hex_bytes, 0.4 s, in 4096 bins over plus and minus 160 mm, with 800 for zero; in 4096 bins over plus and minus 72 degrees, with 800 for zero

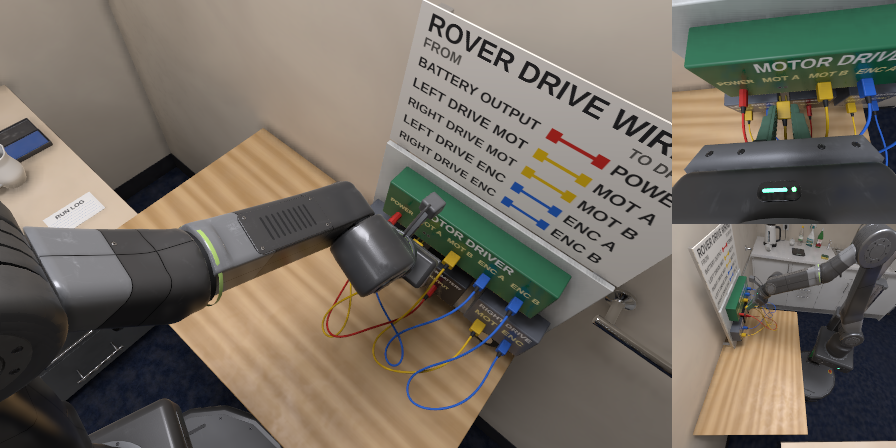R 165 591 330, 43 76 49, 75 0 -66, 19. Camera 843, 5 84 53, 100 -6 0

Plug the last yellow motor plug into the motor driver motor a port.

85A7FC82E7FB80A7FDFFF
